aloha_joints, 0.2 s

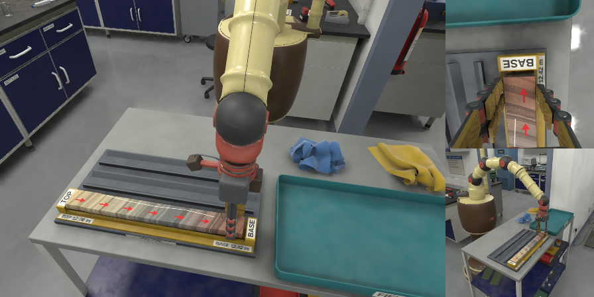R joints 1 49 25 58 1 48 -89, 766 -10 60, 0 1 -100, 100 -3 0, 47. Torso joints 269. Base. Camera 1110 5 583, -74 -9 -67, -15 99 3
[0.018, 0.855, 0.439, 1.010, 0.010, 0.835, -1.562, 0.35, 0.269, 0.000, 0.000, 0.000]

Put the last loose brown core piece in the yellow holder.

[0.018, 0.859, 0.437, 1.007, 0.009, 0.837, -1.552, 0.48, 0.269, 0.000, 0.000, -0.001]
